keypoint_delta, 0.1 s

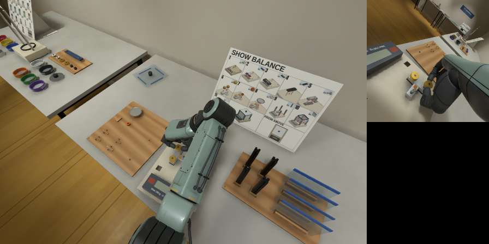R -35 598 331, 0 100 0, -94 0 33, 9, tips 22 36 129, 24 74 131, 8 53 78, -13 50 69. Base. Camera 661, -2 79 61, 100 3 0

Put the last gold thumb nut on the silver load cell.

R500501500496500502504500499t500502499i500497499m500500500r500500500 B500500500
